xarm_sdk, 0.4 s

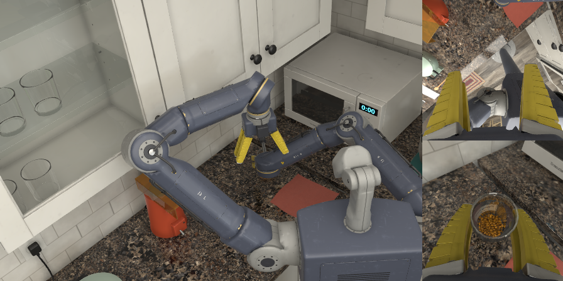R 687 206 79, 78 1 -63, 1 -100 0, 75. L 284 229 481, 0 0 -100, 18 -98 0, 110. Camera -776 249 1460, 76 9 -65, 1 -99 -12
right.set_servo_cartesian([687.2, 205.8, 78.7, -179.7, -51.2, 0.4])
right.set_gripper_position(576)
left.set_servo_cartesian([284.5, 229.3, 481.1, 180.0, 0.0, 10.5])
left.set_gripper_position(849)

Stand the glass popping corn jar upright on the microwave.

right.set_servo_cartesian([689.6, 198.0, 126.0, -179.9, -51.3, 0.1])
right.set_gripper_position(499)
left.set_servo_cartesian([284.5, 229.4, 481.0, 180.0, 0.0, 10.5])
